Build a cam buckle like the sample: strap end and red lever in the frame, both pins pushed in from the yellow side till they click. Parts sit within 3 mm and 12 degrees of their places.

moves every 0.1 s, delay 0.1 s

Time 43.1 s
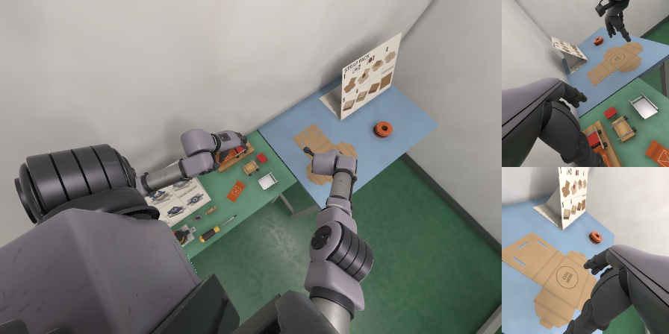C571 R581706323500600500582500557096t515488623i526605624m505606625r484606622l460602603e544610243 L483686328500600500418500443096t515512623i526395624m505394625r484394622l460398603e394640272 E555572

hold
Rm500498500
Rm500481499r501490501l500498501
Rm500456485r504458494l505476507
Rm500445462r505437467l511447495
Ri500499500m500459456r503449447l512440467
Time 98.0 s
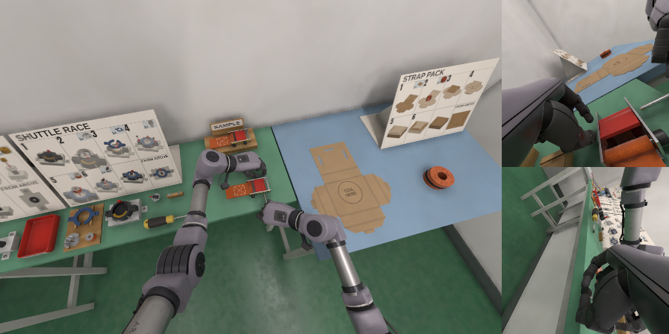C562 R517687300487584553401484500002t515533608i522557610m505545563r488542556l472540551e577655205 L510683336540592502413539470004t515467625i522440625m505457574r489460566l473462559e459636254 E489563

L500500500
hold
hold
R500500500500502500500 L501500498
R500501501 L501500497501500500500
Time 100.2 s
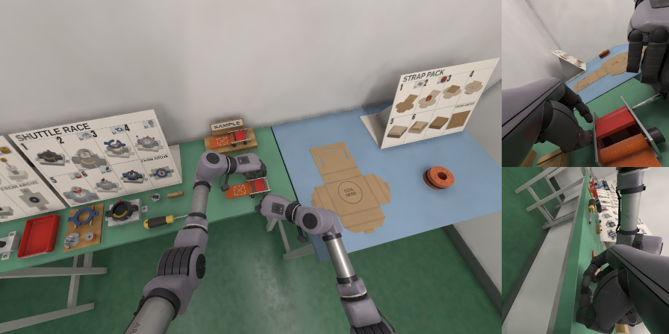C562 R516687307489584553401484505002t515533608i522557610m505545563r488542556l472540551e574656211 L510683335540592503413539471004t515467625i522440625m505457574r489460566l473462559e460637253 E489563

hold
L500500499
hold
Rt501505498i499495497r500501500l500501500 Li500499501
Rt501502499i500498499r500501500l500501500
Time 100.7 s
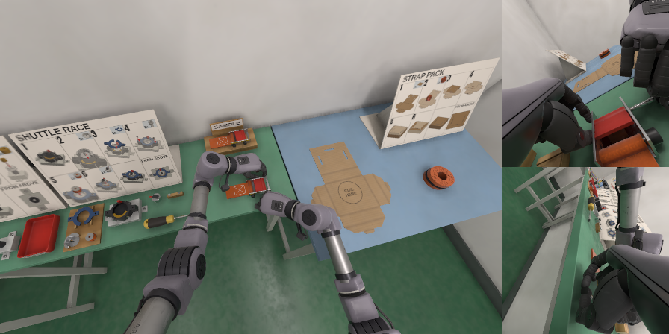C562 R516687309489584553401485505002t515533608i522557609m505545563r488542556l472540551e574656212 L510683335540592503413539470004t515467625i522440626m505457574r489460566l473462559e460637253 E489563

Rt500499500i500501500r500499500l500499500
Rr500499500l500499500 Lt501501500
Rt500499500i500501500 Li500500499
Rt500499500i500501500
Rt500497500i500503500
Rt500493501i501509500m500499503r500499503l500499502
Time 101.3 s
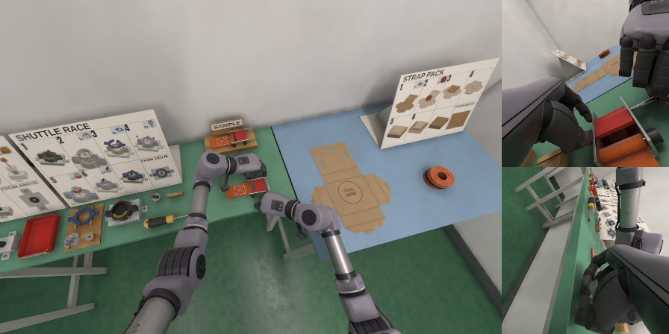C562 R516687309489584553401485505006t515531608i522559610m505545563r488542556l472539551e574656212 L510683335540592503413539471005t515467625i522440625m505457574r489460566l473462559e460637253 E489563

Rt500494500i501508500m500500506r500499505l500499504 Lt500500499
Rt500497500m500500506r500499505l500499506
R500500499t500501500i500501500m500500506r500499506l500499505
R503501496500499500500m500499505r500499505l500499504 L500500501500499500500
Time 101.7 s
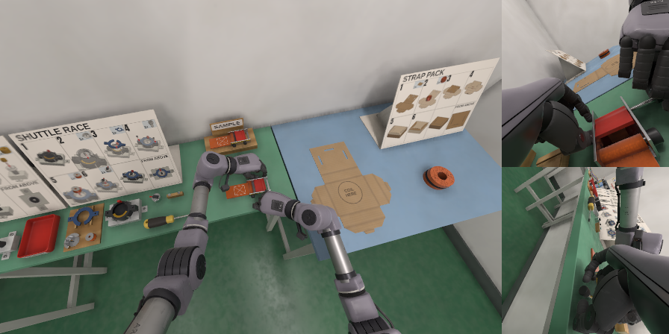C562 R516687309489584553401485505015t515525608i523567610m505544569r489541561l473538556e574656212 L510683335540592503413539471004t515467624i522440625m505457574r489460566l473462559e460637253 E489563

R506501492501498501500r500500504 L500500502t500500501
R508501492502497501500m500500502 L500500502
R509500494503497500500l500500501
R511500499502498500500m500500501
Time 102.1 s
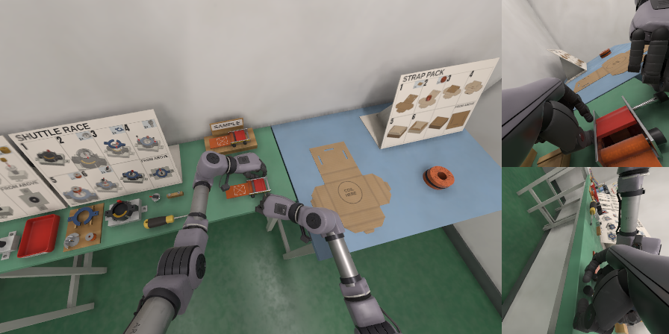C562 R518687307487583554401484501013t515526609i523567610m505543573r489540565l473537559e577656210 L510683336540592503413539470005t515467624i522440625m505457574r489460566l473462559e460637253 E489563

R511500502502498500500
R507500505 L501500499
R502500507 L501501498
R499501508 L500501497
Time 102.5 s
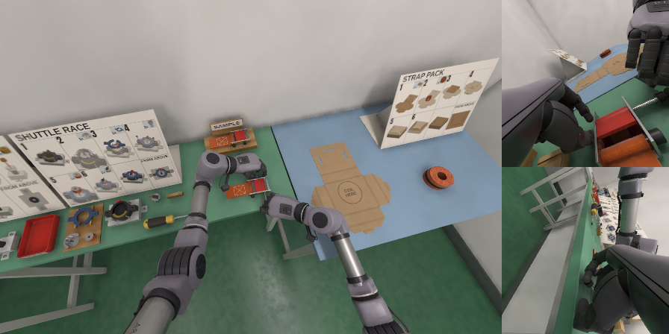C562 R522687308486582556401484498013t515527609i523567610m505543574r489540566l473537560e582655211 L511683335540592503413539470004t515467625i522440625m505457574r489460566l473462559e460637253 E489563

R498500509500500500500 L500502496
R498499511 L501502495
R498500511
R498500511
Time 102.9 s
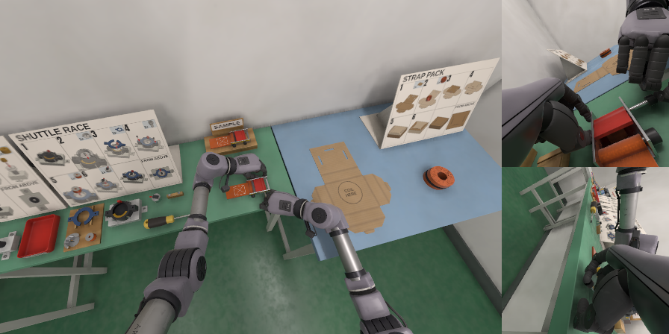C562 R521687310485582555401484498012t515527609i523565608m505543574r489540566l473537560e581655214 L510683335540592504413539470004t515467624i522439625m505457574r489460566l473462559e460638252 E489563

R497499513i500502502 L502503496i500501501
R497499513
R498499513 Lt501501500i500502500
R498499512i500503503
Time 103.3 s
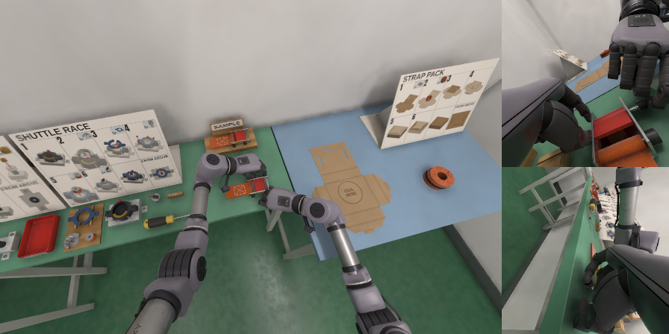C562 R521687314485582556401484497012t515527609i523565608m505543574r489540566l473537560e579656217 L510683335540592504413539469004t514467624i522439626m505457574r489460566l473462559e460638252 E489563

R498500512
R498500510 L501503495
R499500508 L501504494
R499500506
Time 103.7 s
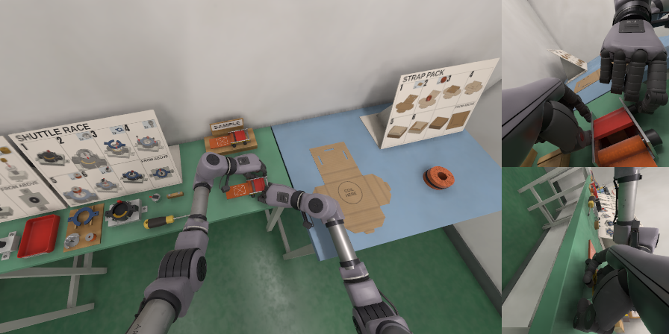C562 R520687317485582555401484497013t515527609i523566609m505543574r489540566l473537560e578656220 L510683335540592504413539469004t514467624i522440626m505457574r489460566l473462559e460638252 E489563

Lt502501500i500502499
hold
Lt502502500
Ri500503503
R500500503 L501503496i500503499
R501500500 L500502499
R501500497 L500501501
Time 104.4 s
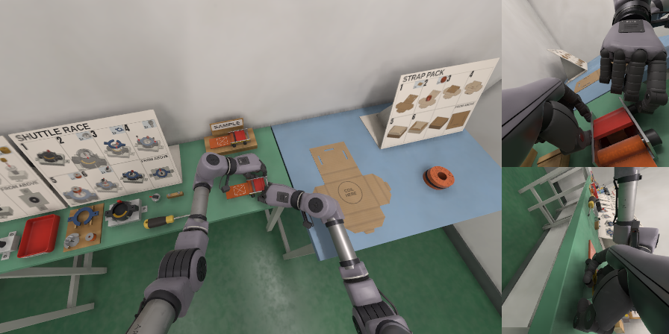C562 R520687317485582556401484497013t515527609i523566610m505543574r489540566l473537560e578656220 L510683335540592504413539469004t515467624i522440625m505457574r489460566l473462559e460638252 E489563

R501500494 L498499503t502502501
R503496489i500501500 L496492505
R508489485i500498498 L493484505t499499500i500499500
R514480485 L486478501i500498501
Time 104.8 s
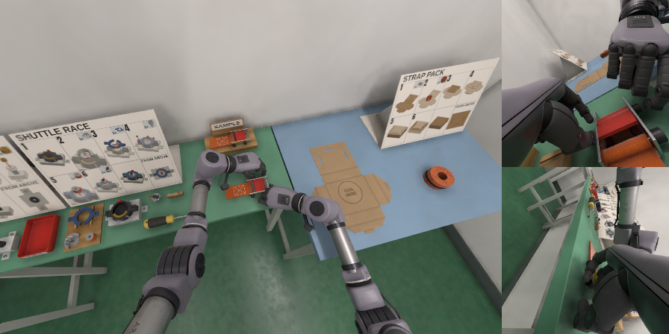C562 R521686314485582556401484498014t515526609i523569612m505543574r489540566l473537560e580656218 L510682336540592503413539470005t517469625i521442625m505457574r489460566l473462559e459636254 E489563

R519473486 L478475496
R522467486 L467475492500498500500
R522467486 L460478490499497500500
R518471488 L456480488499496500500
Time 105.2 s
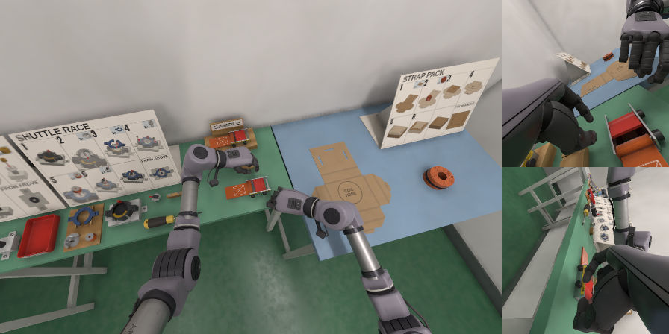C562 R528675308486582556401484498013t515526609i523567610m505543574r489540566l473537560e593651215 L500671336540592504413539469005t515468624i522440626m505457574r489460566l473462559e455639251 E489563

R513480492 L458482488500497500500
R506490496 L467487490500498500500
L476491494499498499500
L488496497499499499500
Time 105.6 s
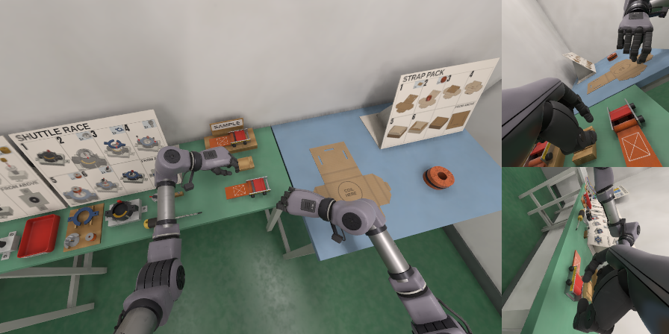C562 R534666304485582556401484498013t515526609i523567610m505543574r489540566l473537560e607644215 L483664331539592506415539465005t515468624i522440626m505457574r489460566l473462559e445643246 E489563

hold
hold
hold
hold
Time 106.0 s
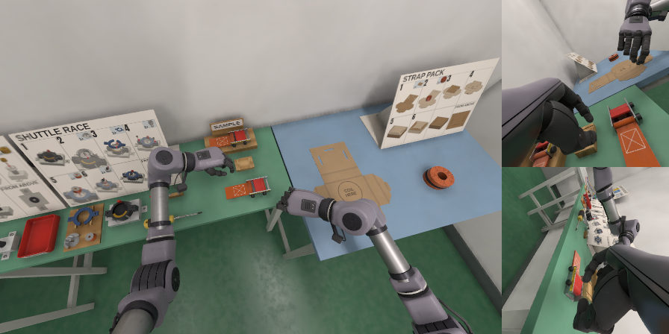C562 R534666304486582556401484498013t515526609i523567610m505543574r489540566l473537560e607644215 L480663330540591506416539464005t515468624i522440626m505457574r489460566l473462559e443643245 E489563

hold
hold
hold
hold
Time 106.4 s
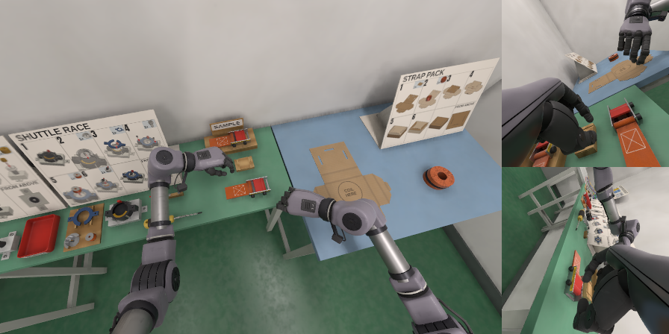C562 R534666304486582556401484498013t515526609i523567610m505543574r489540566l473537560e607644215 L480663330540591506416539464005t515468624i522440626m505457574r489460566l473462559e443643245 E489563

hold
hold
hold
hold
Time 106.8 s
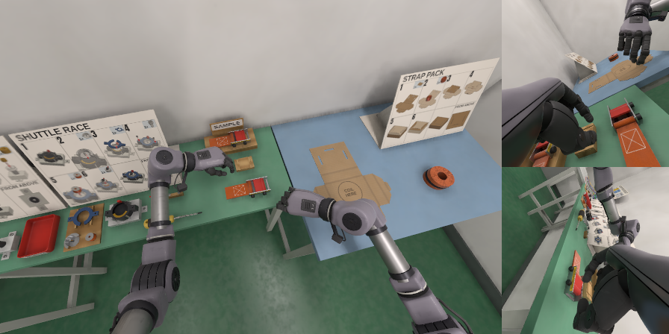C562 R534666304486582556401484498013t515526609i523567610m505543574r489540566l473537560e607644215 L480663330540591506416539464005t515468624i522440626m505457574r489460566l473462559e443643245 E489563

done
